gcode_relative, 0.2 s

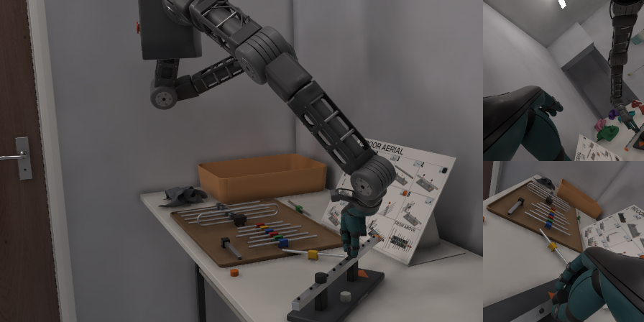R 367 -536 95, -1 1 -100, 8 100 1, 20, tips 15 28 125, 24 62 126, 7 64 126, -10 40 66. L 359 121 459, 25 -66 -71, -24 67 -70, 96, tips 15 12 123, 21 -106 124, 4 -106 125, -13 -107 122. Base. Camera -70 -1809 579, 14 97 -20, 99 -15 -4

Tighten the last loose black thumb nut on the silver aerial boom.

T1 G91 G1 X-0.5 Y0.0 Z0.3 A-0.5 B0.1 C-12.7 S17.8
T1 M100 (index) 0.0 -3.5 0.1
T1 M100 (middle) -0.9 2.2 -0.6
